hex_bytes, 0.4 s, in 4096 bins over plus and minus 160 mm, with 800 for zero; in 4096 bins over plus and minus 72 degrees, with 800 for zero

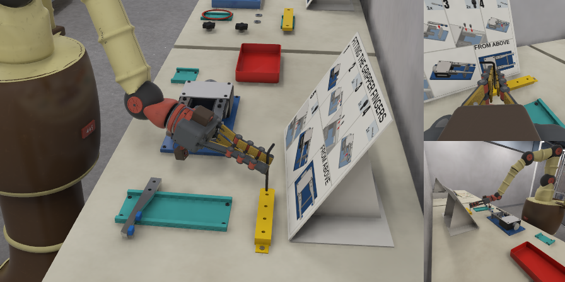R 90 605 950, 86 32 -40, -42 0 -91, 4. Base. Camera 691, -1 50 86, 100 1 0

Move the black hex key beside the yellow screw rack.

7D8809806800800800FF9800800800
